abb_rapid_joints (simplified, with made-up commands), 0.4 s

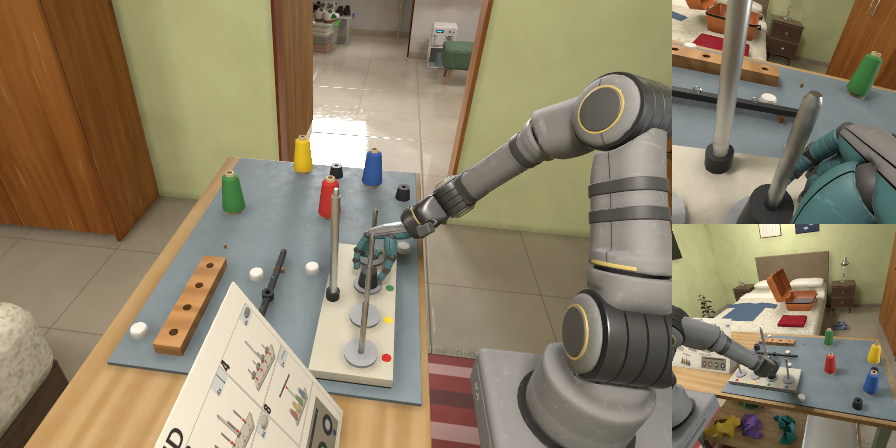R joints 91 32 30 117 59 33 -81, 355 -281 75, 22 42 -88, 89 -45 1, 27, tips 12 12 105, 13 67 106, 5 36 60. Torso joints 530. Base. Camera 362 376 662, 8 -80 -59, -99 -11 3
MoveAbsJ [91.4,32.2,30.0,117.3,58.9,32.8,-81.4], v10, fine, tool0;
g_MoveTo 26.8;
Set_thumb [12.4,12.2,104.5];
Set_index [12.7,67.0,105.7];
Set_middle [5.3,36.3,60.4];
Set_torso [530.1];
Set_base [0.0,0.0,0.0];

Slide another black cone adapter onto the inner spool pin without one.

MoveAbsJ [88.6,19.5,28.0,112.4,50.4,46.4,-65.0], v200, fine, tool0;
g_MoveTo 29.8;
Set_thumb [12.4,9.9,104.5];
Set_index [12.7,68.8,105.7];
Set_middle [5.3,36.4,62.1];
Set_base [0.0,0.2,0.0];
